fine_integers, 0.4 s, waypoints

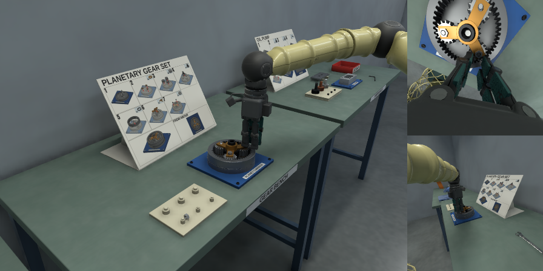R 687 -156 83, 0 0 -100, 18 -98 0, 21. Base. Camera 292 634 530, 53 -72 -44, -81 -59 0
68650,-15585,8288,31253,2775,4,2104,0,0,0

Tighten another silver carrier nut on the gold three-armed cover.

69672,-17366,8261,27742,14607,-53,2107,-7,2,-4
